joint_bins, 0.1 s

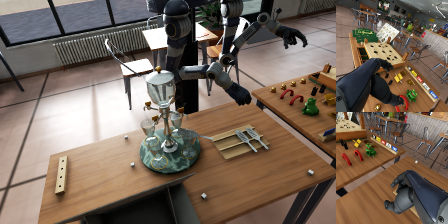R joints -10 -10 -1 117 18 -66 14, 392 -63 127, -3 43 -90, 100 7 0, 25, tips 15 19 124, 15 75 125, 6 43 74, -10 40 66, -21 39 60. L joints -24 4 66 134 29 -80 40, 431 325 313, 67 -46 -58, -57 -82 0, 85, tips 15 4 124, 24 -96 126, 7 -96 125, -10 -40 66, -21 -39 59. Torso joints 593. Base. Camera 863 -878 765, -65 46 -61, 63 77 -10

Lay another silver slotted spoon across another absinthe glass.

131 137 134 121 141 120 109 67 128 128 128 128 128 128 128 128 128 128 128 128 128 128 128 128 128 128 128 128 128 128 224 128 128 128 128 128 128 128 128 128 128 128 128 128 128 128 128 128 128 128
